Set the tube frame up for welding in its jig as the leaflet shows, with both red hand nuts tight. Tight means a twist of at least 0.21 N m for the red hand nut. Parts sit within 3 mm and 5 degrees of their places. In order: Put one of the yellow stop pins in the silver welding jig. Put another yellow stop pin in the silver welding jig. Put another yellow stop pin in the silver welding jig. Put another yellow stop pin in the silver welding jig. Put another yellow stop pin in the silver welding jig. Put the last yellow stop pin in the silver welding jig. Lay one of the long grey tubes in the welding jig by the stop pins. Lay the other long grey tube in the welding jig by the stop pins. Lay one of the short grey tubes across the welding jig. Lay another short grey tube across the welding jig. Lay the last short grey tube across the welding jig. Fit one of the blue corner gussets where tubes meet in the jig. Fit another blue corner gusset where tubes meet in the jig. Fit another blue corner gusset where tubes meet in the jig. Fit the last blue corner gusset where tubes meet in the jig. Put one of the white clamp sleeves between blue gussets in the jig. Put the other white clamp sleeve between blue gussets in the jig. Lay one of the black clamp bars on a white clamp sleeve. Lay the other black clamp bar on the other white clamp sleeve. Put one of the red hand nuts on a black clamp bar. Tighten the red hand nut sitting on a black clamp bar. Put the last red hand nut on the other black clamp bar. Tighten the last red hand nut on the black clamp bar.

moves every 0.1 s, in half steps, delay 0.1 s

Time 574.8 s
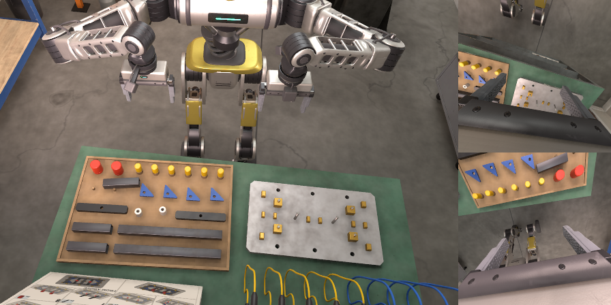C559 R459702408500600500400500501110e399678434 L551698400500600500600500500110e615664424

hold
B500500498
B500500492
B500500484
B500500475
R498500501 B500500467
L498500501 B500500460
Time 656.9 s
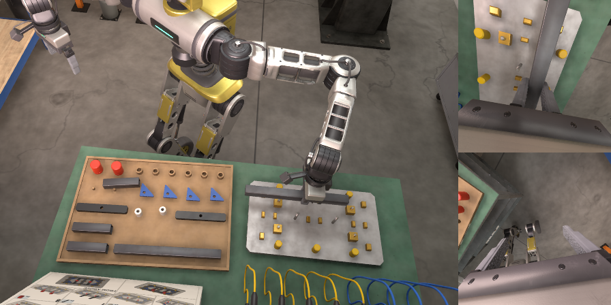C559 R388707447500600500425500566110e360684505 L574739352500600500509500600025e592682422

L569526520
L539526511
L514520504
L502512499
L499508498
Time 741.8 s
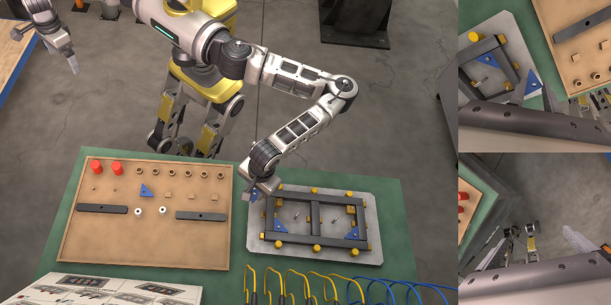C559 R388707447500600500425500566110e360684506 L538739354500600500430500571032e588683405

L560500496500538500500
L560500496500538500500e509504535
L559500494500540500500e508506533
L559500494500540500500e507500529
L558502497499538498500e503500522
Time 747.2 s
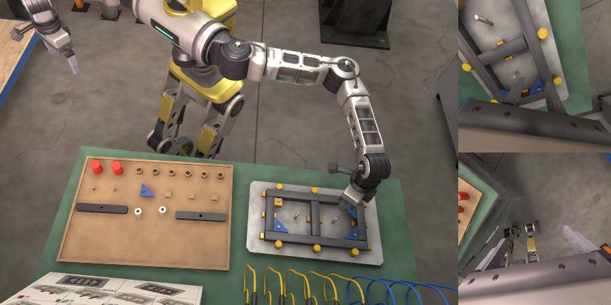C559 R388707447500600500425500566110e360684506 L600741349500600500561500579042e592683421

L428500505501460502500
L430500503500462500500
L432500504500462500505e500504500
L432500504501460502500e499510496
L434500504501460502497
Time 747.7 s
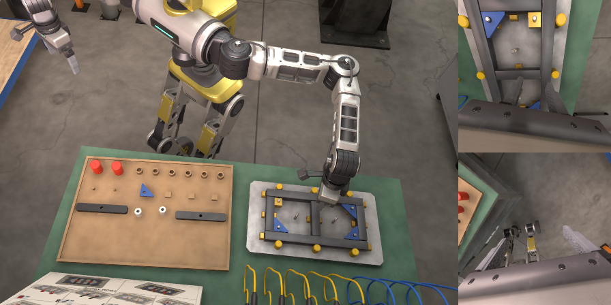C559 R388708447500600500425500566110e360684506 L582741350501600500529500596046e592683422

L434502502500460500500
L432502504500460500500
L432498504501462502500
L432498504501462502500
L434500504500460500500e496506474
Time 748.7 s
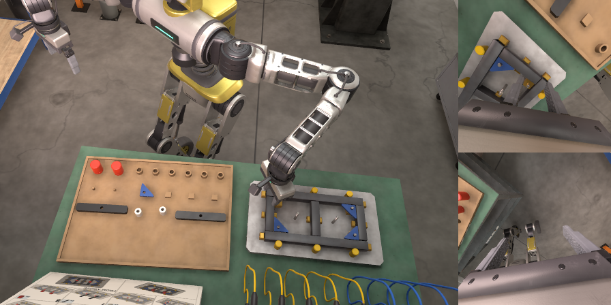C559 R388707447500600500425500566110e360684506 L543740353500600500455500589043e589683407

L430500505500460500500e483504453
L430500505500460500497
L434500504500460500500
L435500506501462502500
L434500504501462502500
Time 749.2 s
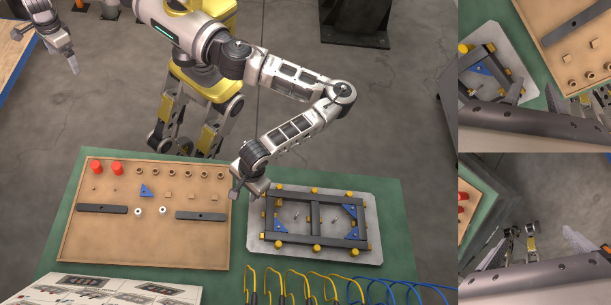C559 R388707447500600500425500566110e360684506 L525740355500600500426500567045e584683394

L432500504500460500500
L432500504500460500500
L432500504500460500504
L432502504500460500500
L432502504500462500500
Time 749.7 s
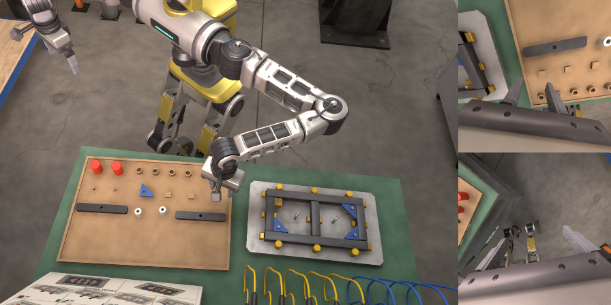C559 R388707447500600500425500566110e360684506 L507740356500600500407500536049e573681379

L432502502499462503500
L432500502499460503500
L432500504500460500500
Re499500498 L432498504500460500500e438490456
L432496504500462500503
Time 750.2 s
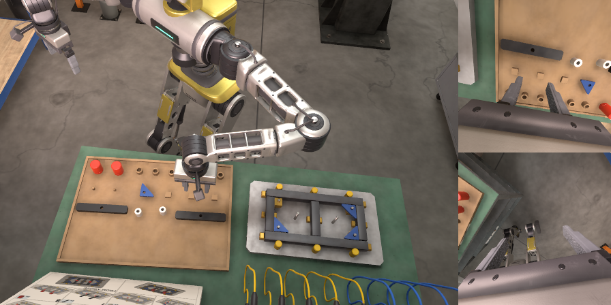C559 R388707447500600500425500566110e360684506 L490741357500600500400500505049e561681369

L432496504500462500500
L431500507501460502497
L431502507501460502500
L432500504500462500500
L430502503500462500500
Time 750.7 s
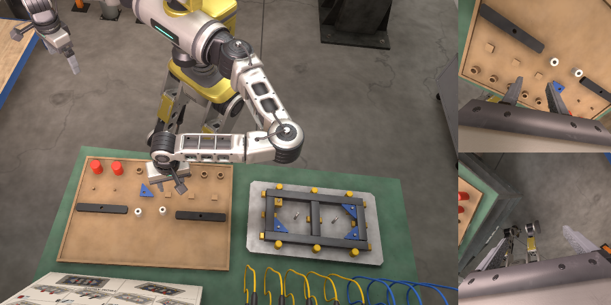C559 R388707447500600500425500566110e360684505 L472740358500600500405500468047e544679359

L430506503500460500500
L437512505500462500500
L447518506500462500504
L461526504499470503500
L473534502499486503497
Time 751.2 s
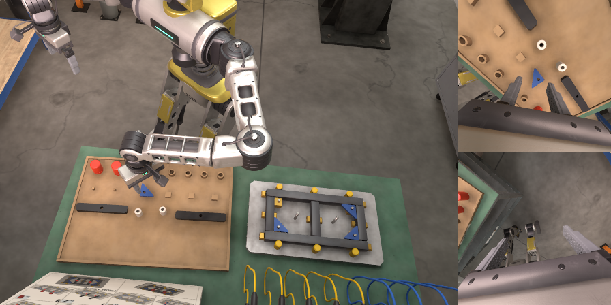C559 R388707447500600500425500566110e360684505 L455743359501600500422501437051e526680355

L485530500
L496516499500500500500
hold
hold
hold
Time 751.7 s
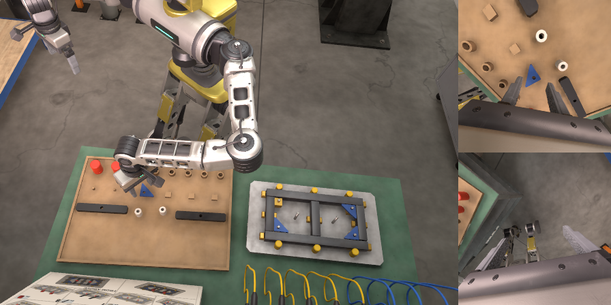C559 R388707447500600500425500566110e360684506 L451748360500600500427500432048e522682355

hold
L501514502
L503530501
L503532501
L501524502
L500516500
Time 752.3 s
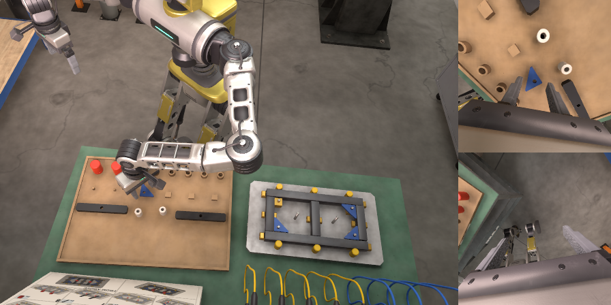C559 R388707447500600500425500566110e360684506 L451754360500600500427500432048e522684355

L500512500
hold
hold
L500500500500500500460
L500500500500500500460
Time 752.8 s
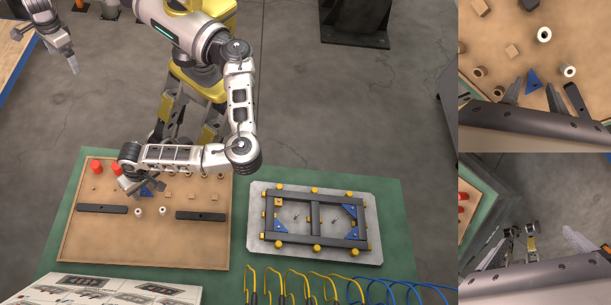C559 R388707447500600500425500566110e360684506 L451756360500600500426500432043e522685355

L500500500500500500468
hold
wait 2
L502476499e502482499
L506452498500502500500
L523436499500506500500
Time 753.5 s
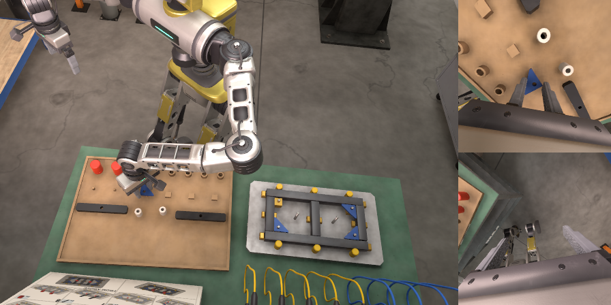C559 R388707446500600500425500566110e360684506 L452752360500600500426500432032e522684355

L544436499500514500500
L558448497500526500500
L564470497502534499500
L572486495502538499500
L582494494499538498500
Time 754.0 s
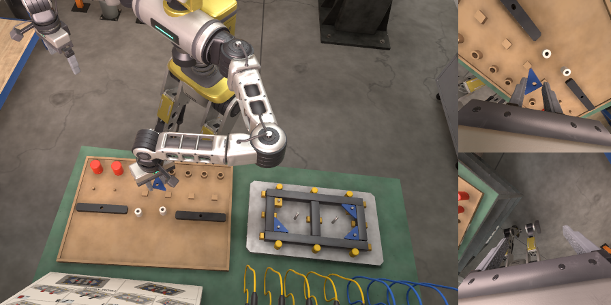C559 R388708447500600500425500566110e360684506 L467740359499600500412500453032e540679358

L588500494499538498500
L587502496500540500500
L586502494500540500500
L586500494499538498500
L584498495499538498500
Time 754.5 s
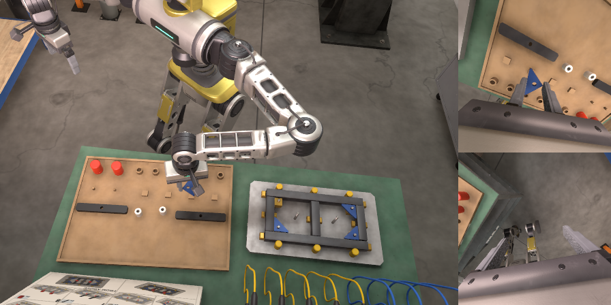C559 R388707447500600500425500566110e360684506 L490740357500600500401499487032e562680369

L584498493500540500500
L586498492502540499500
L586498494502538499500
L585500497499538498500
L587500498499540498500e548512573
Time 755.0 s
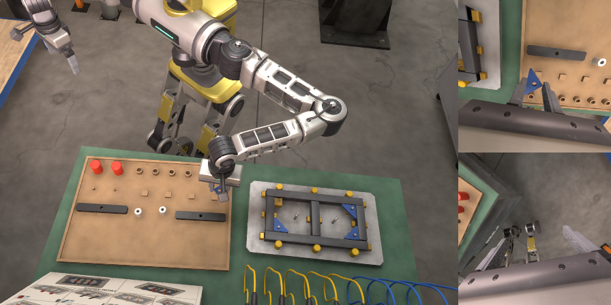C559 R388707447500600500425500566110e360684506 L511739356499600500402499519032e576681383

L587500496500540500500e541514571
L586500492500540500500e536514570
L585502490499540498500
L587502492499538498500
L594502492500538500500
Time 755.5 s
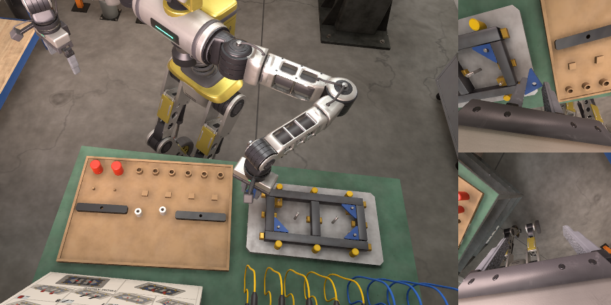C559 R388707447500600500425500566110e360684506 L534739354500600500415500553032e587684401

L595504496500538500500
L577514499500536500500
L552522501499530498500e508504531
L529524499499518498500e502508514
L512522498
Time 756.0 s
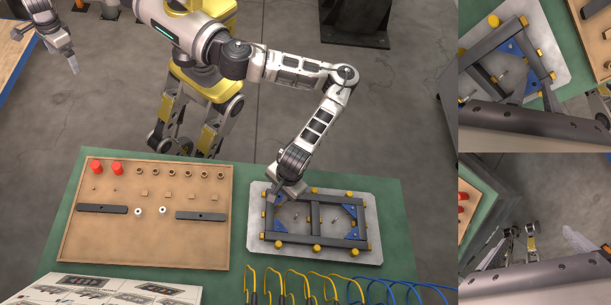C559 R388708447500600500425500566110e360684506 L554743353500600500435500576032e591684415

L502518499
L498514501
L498508501
hold
hold
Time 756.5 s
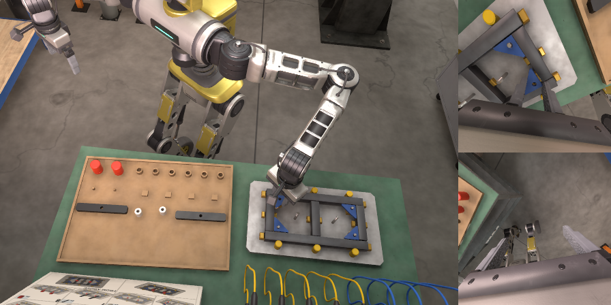C559 R388707447500600500425500566110e360684506 L555747353500600500436500577032e591685415

hold
L500502500
L500506500
L501508502
L501506502
L500506500
L500508500
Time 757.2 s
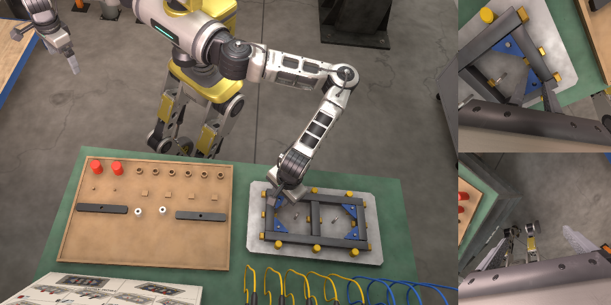C559 R388707447500600500425500566110e360684506 L555748353500600500436500577032e591685415

L498508501
L498508501
L498506501
hold
hold
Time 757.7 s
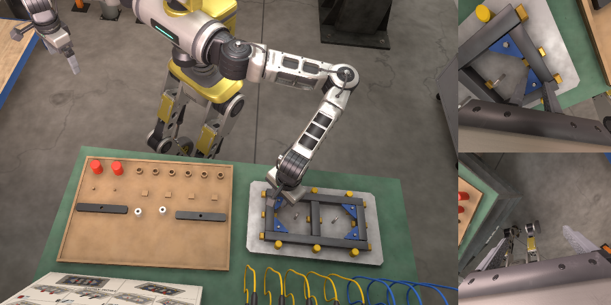C559 R388707447500600500425500566110e360684506 L554750353500600500436500577032e591684415

L500500500
hold
L500500500500500500514
L500500500500500500510
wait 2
L497488499
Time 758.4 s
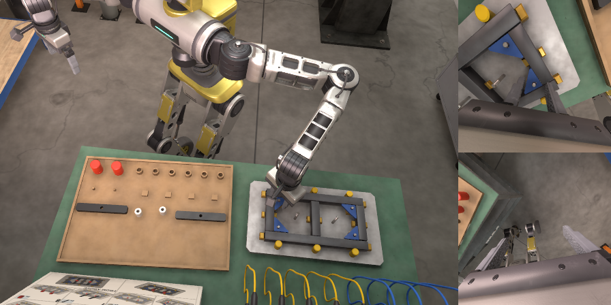C559 R388707447500600500425500566110e360684506 L554750353500600500436500577042e591684415

L491468499
L468456497500498500500
L429456495500494500503e492504461
L401468493500490500500
L393484491500490500495
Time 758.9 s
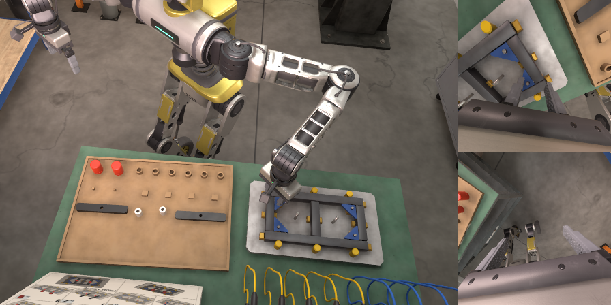C559 R388707447500600500425500566110e360684506 L547742353500600500434500575045e590684411

L391496492501492502500
L388498489501492502500
L386498485500490500500
L388498484500490500500
L390498488500490500500
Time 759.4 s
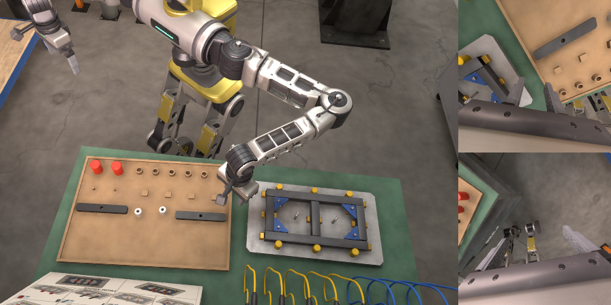C559 R388707447500600500425500566110e360684506 L514740350500600500427500569040e575682382

L390498490501490502503
L388500489501490502497
Re499500498 L389502486500490500500e408486432
L390506488498490501500
L390510490498492501500
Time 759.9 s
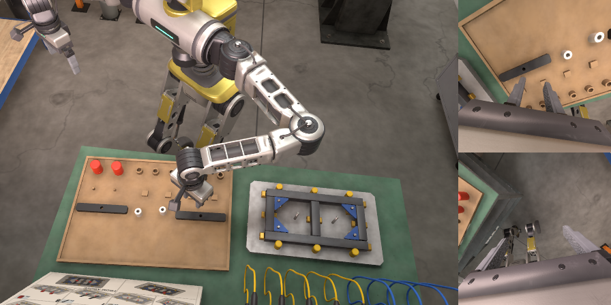C559 R388707447500600500425500566110e360684505 L487740347500600501422500562037e556680366

L406520495501494502500
L440526496501494502500
L472524496
hold
hold
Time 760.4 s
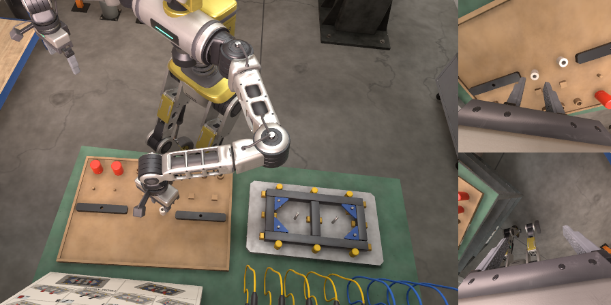C559 R388707447500600500425500566110e360684505 L467745346500600501418500557037e538680357

hold
L501522497
L503544497
L504550499
L502542499
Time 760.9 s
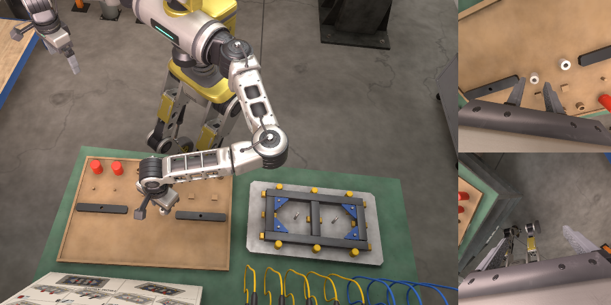C559 R388707447500600500425500566110e360684506 L467750345500600500418500558037e537682357

L500530500
L500518500
hold
L500502500
L500500500500500500463
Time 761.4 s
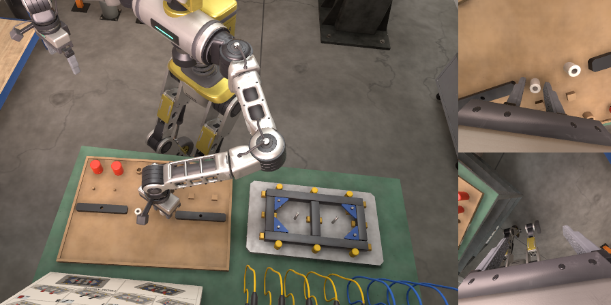C559 R388707447500600500425500566110e360684506 L467757345500600500418500558037e537684357

hold
hold
hold
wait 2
L500482500
L503460501
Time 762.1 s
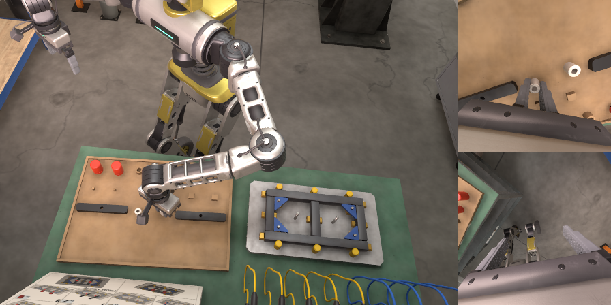C559 R388707447500600500425500566110e360684506 L467757345500600500418500558019e537684357

L513436500
L529426499
L558434497
L584452495
L601474496
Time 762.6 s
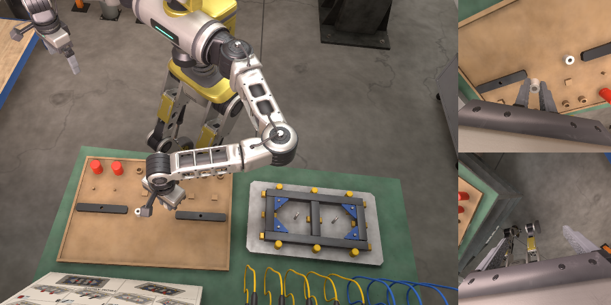C559 R388708447500600500425500566110e360684506 L476740345499600500418499558019e549679362

L608490498
L610498497499500498500
L609498494
L609498494
L610498495
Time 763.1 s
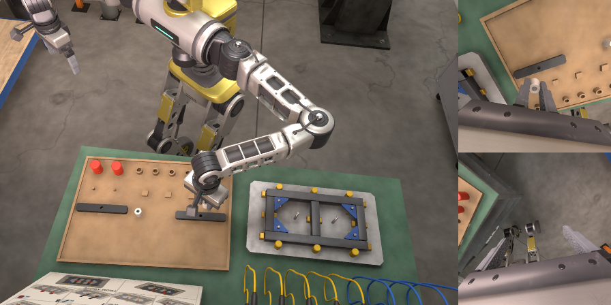C559 R388707447500600500425500566110e360684506 L502738343500600500418500558019e568681374

L608498498
L606498499e547512571
L608498496e540516567
L610498495e535514567
L611498495e530508564
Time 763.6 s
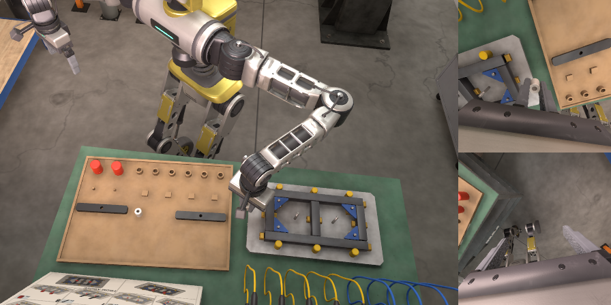C559 R388707447500600500425500566110e360684506 L531737342500600500418500558019e583684393

L611498495e524504557
L610496495e517506547
L607496494e512508538
L610498495
L610498495
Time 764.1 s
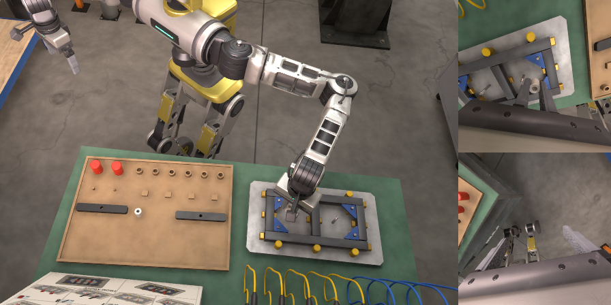C559 R388707447500600500425500566110e360684506 L564736341500600500418500558019e589686409

L610500495
L605502495e502502506
L596508493
L580516494
L549518495
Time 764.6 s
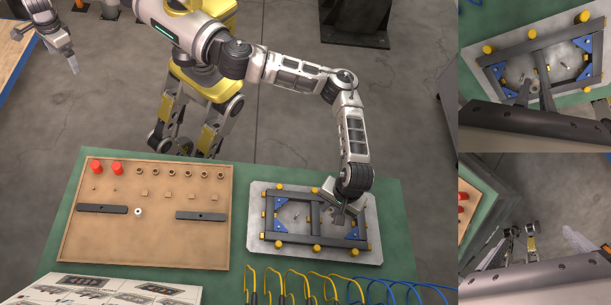C559 R388708447500600500425500566110e360684506 L589737339499600500418499557019e590686411

L520518498
L504516499
L499512498
L497508499
hold
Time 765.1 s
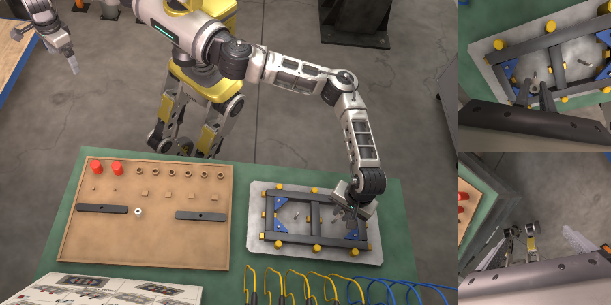C559 R388707447500600500425500566110e360684506 L596742339500600500418500558019e590686410

hold
hold
hold
L501504502
L501508502
L501508502
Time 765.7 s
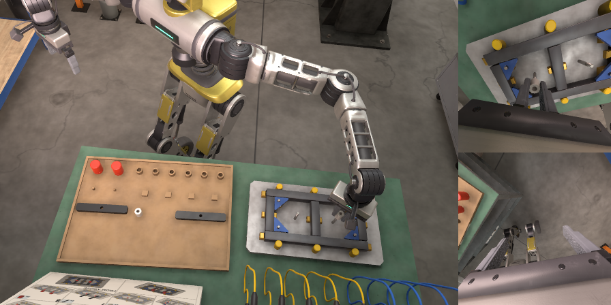C559 R388707447500600500425500566110e360684506 L596742339500600500418500558019e590686411

L500508500
L498508501
L498508501
L500510500
L502512499
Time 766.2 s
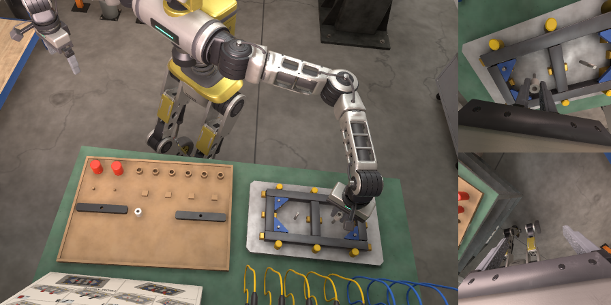C559 R388707447500600500425500566110e360684506 L596745339500600500418500558019e590686411

L502512499
L500512500
L500510500
L500510500
L500512500e499508498
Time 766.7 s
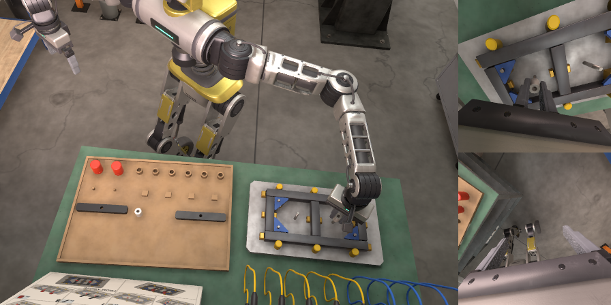C559 R388707447500600500425500566110e360684506 L596748339500600500418500558019e590686410

L500512500e499508498
L500510500e499506498
L500510500
L500512500
L500512500
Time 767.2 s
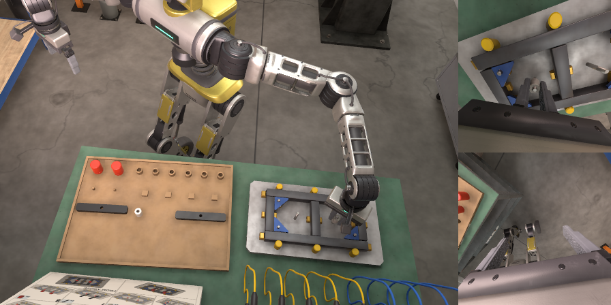C559 R388707447500600500425500566110e360684506 L596751339500600500418500558019e589688410

L500510500
L500510500
L500510500
L500510500
L500510500
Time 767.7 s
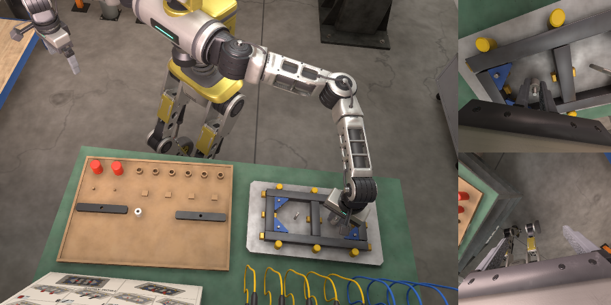C559 R388707447500600500425500566110e360684506 L596754339500600500418500558019e589688410

L500508500
L500506500
hold
L500502500
hold
L500502500502500499515
L500502500502500499510
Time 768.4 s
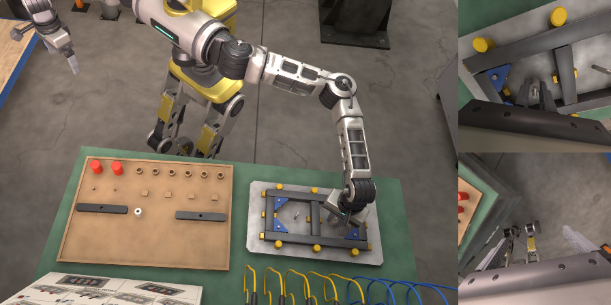C559 R388707447500600500425500566110e360684506 L596755339500600500418500558019e589688409

hold
hold
L500496500
L500482500
L496464501
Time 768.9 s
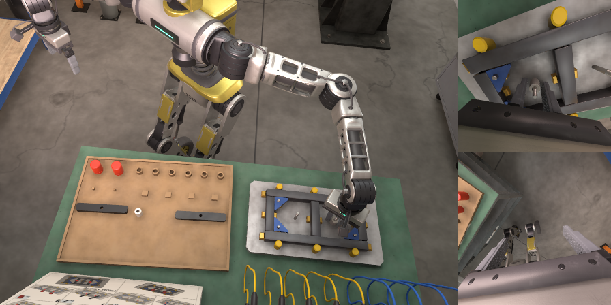C559 R388707447500600500425500566110e360684506 L596754339500600501418500558029e589688409

L480444502e503494510
L458436500500500500504e502494508
L429450501e501498504
L399468506
L391486506
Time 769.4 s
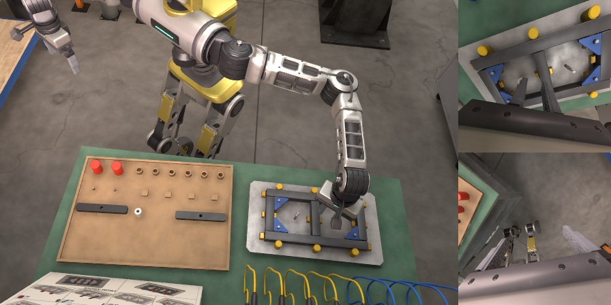C559 R388707447500600500425500566110e360684505 L585741339501600500418501558029e590686411

L392498502
L394502501
L392502504e490502468
L392502504e489504464
L394502501501500502503
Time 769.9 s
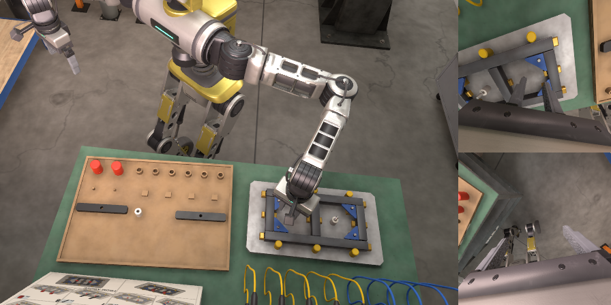C559 R388708447500600500425500566110e360684506 L556740341501600500418501558033e588685406

L391502500
L389502501501500502497
L389504501
L391502500
L392500504
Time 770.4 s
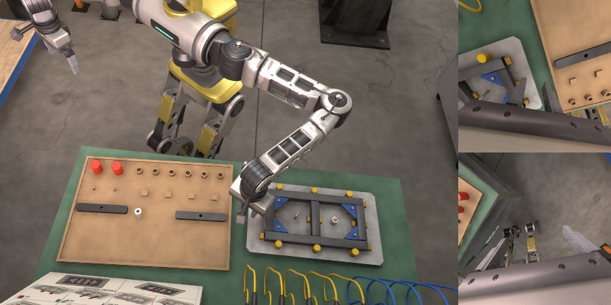C559 R388707447500600500425500566110e360684505 L526741341500600500418500558033e581683390

L393496506
L393498506
L394500503e431486433
Re499496503 L394500501e424480436
L392498502498500501505
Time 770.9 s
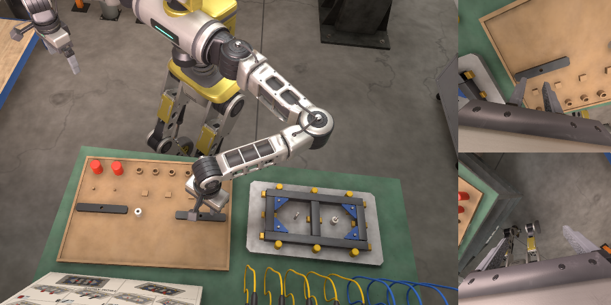C559 R388707447500600500425500566110e360684505 L497741343500600501418500557033e566681372

L389498501
L390498503500500500497
L389498501
L391502500e400492468
L395508499e401494476
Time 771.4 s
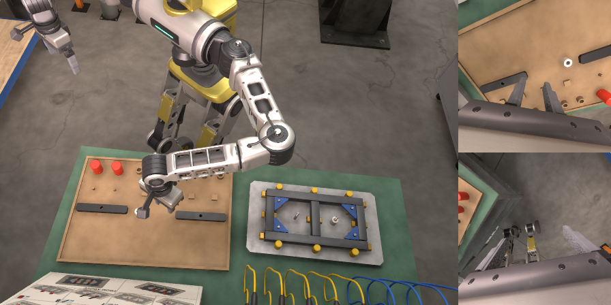C559 R388707447500600500425500566110e360684506 L468741343501600501418500557035e541678358

L401512499e407502485
L429522501e431508492
L463528501e461506497
L487520500499500503504e489508499
Le500502500
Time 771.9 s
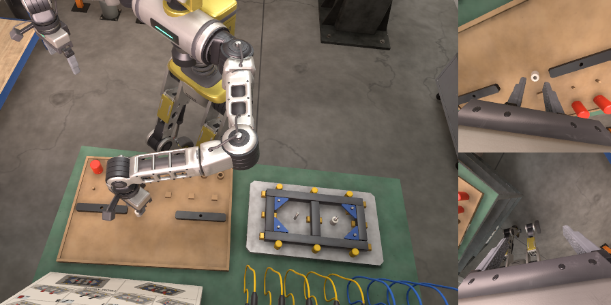C559 R388707447500600500425500566110e360684506 L449746343501600500418500557036e520678355

L500500500500500500497
hold
hold
hold
hold
L503522501
